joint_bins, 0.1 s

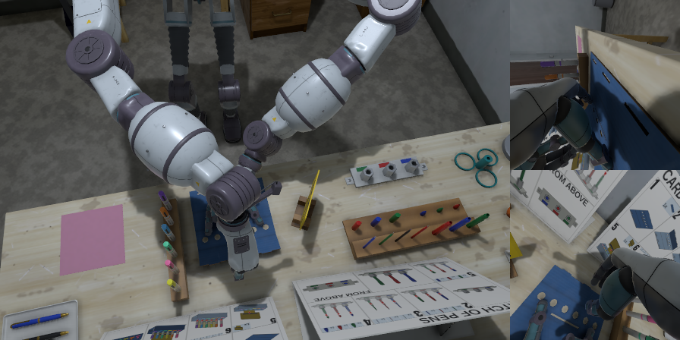R joints 111 -5 -82 44 61 -78 36, 911 168 80, -26 -19 -95, 94 18 -29, 38, tips 21 28 153, 30 82 153, 6 89 154. L joints -58 133 56 105 -14 -25 42, 831 151 15, 82 14 -56, -18 98 -1, 87, tips 22 16 151, 22 -126 154, 8 -55 93. Torso joints 399. Base. Camera 1138 203 987, -44 1 -90, 1 100 1

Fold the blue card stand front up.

126 126 128 124 126 131 127 86 128 128 128 128 128 128 128 128 128 128 128 128 128 128 128 128 153 128 128 128 128 128 128 128 128 128 128 128 128 128
